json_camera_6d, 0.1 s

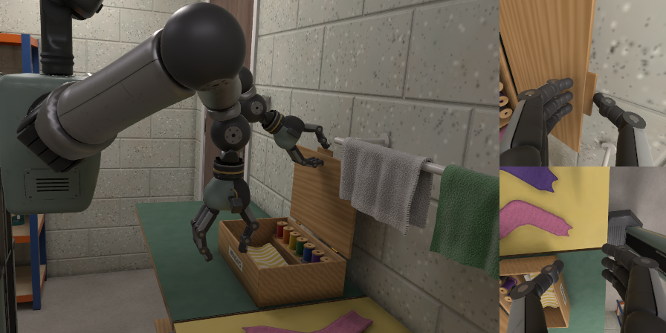R -51 161 866, -6 97 24, -95 2 -32, 59, tips 0 -39 145, 23 37 147, 0 37 147, -23 38 147. L 191 -39 1186, 80 47 37, 51 -86 -1, 31, tips 0 25 145, 23 -23 146, 0 -23 147, -23 -23 146. Base. Camera 527, 6 -98 -20
{"right": {"position": [-0.051, 0.161, 0.866], "rotation": [0.315, 0.244, -0.917, -0.947, 0.018, -0.320], "gripper": 0.059, "thumb": [0.000, -0.039, 0.145], "index": [0.023, 0.037, 0.147], "middle": [0.000, 0.037, 0.147], "ring": [-0.023, 0.038, 0.147]}, "left": {"position": [0.191, -0.039, 1.186], "rotation": [-0.318, -0.198, 0.927, 0.514, -0.857, -0.007], "gripper": 0.031, "thumb": [0.000, 0.025, 0.145], "index": [0.023, -0.023, 0.146], "middle": [0.000, -0.023, 0.147], "ring": [-0.023, -0.023, 0.146]}, "base": [0.000, 0.000, 0.000]}

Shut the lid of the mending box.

{"right": {"position": [-0.050, 0.161, 0.866], "rotation": [0.315, 0.243, -0.917, -0.947, 0.018, -0.320], "gripper": 0.059, "thumb": [0.000, -0.040, 0.145], "index": [0.023, 0.038, 0.147], "middle": [0.000, 0.037, 0.147], "ring": [-0.023, 0.038, 0.147]}, "left": {"position": [0.183, -0.038, 1.183], "rotation": [-0.318, -0.198, 0.927, 0.508, -0.861, -0.009], "gripper": 0.027, "thumb": [0.000, 0.020, 0.143], "index": [0.023, -0.023, 0.146], "middle": [0.000, -0.023, 0.146], "ring": [-0.023, -0.023, 0.146]}, "base": [0.000, 0.000, 0.000]}
